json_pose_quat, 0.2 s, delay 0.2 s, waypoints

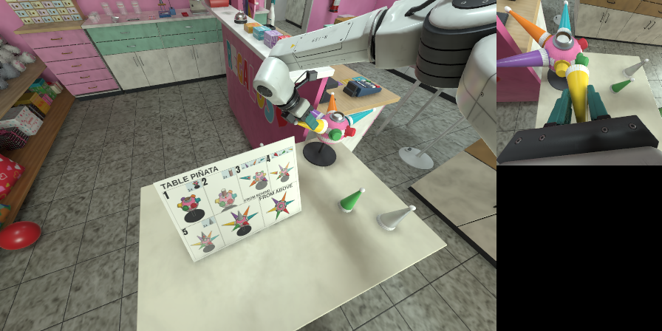R 884 -193 1034, -15 -69 -71, -95 -10 29, 31. Base. Head -20 52. Camera 513 169 1398, 58 -21 -79, -34 -94 0
{"arm": {"position": [0.884, -0.193, 1.034], "rotation": [0.341, 0.720, -0.580, 0.173], "gripper": 0.031}, "base": [0.000, 0.000, 0.000], "head": [-0.348, 0.906]}

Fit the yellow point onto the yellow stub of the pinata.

{"arm": {"position": [0.920, -0.198, 0.996], "rotation": [0.356, 0.703, -0.580, 0.203], "gripper": 0.000}, "head": [-0.337, 0.889]}
